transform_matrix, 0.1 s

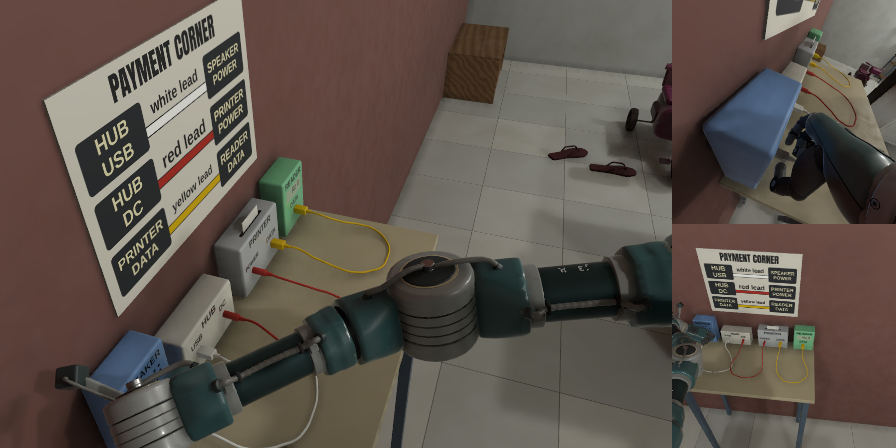R 678 94 34, 33 4 -94, 13 -99 0, 17, tips 17 25 107, 17 69 108, 6 44 73, -10 40 64, -22 40 57. Base. Camera 286 395 702, 34 -72 -61, -90 -43 0
matrix: 0.935 0.128 0.330 0.678 0.121 -0.992 0.043 0.094 0.332 0.000 -0.943 0.034; gripper: 0.017; thumb: 0.017 0.025 0.107; index: 0.017 0.069 0.108; middle: 0.006 0.044 0.073; ring: -0.010 0.040 0.064; little: -0.022 0.040 0.057
base: 0.000 0.000 0.000

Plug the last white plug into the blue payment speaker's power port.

matrix: 0.936 0.128 0.329 0.671 0.121 -0.992 0.043 0.093 0.332 0.000 -0.943 0.045; gripper: 0.016; thumb: 0.017 0.024 0.106; index: 0.017 0.070 0.108; middle: 0.006 0.043 0.074; ring: -0.010 0.040 0.065; little: -0.022 0.040 0.059
